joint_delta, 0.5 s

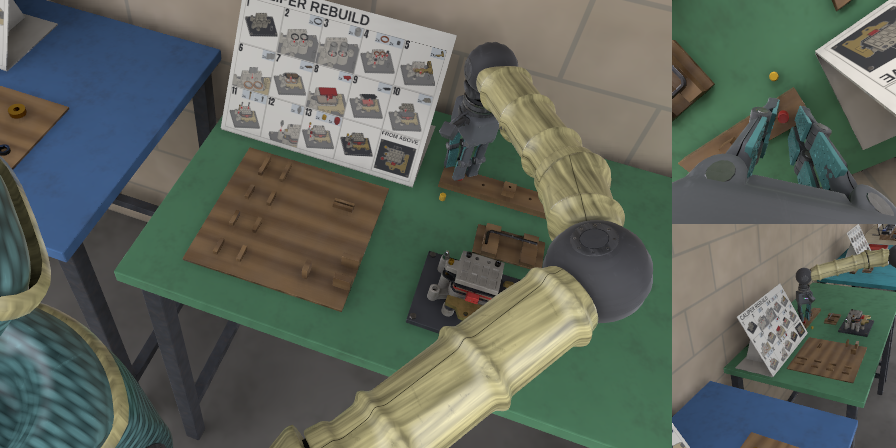R joints 107 31 62 72 110 78 -103, 921 -221 58, 0 -1 -100, 66 75 -1, 25. Torso joints 562. Base. Camera -6 -359 971, 57 24 -78, 46 -88 7

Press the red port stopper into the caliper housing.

R494503496524494484520500 B500500500
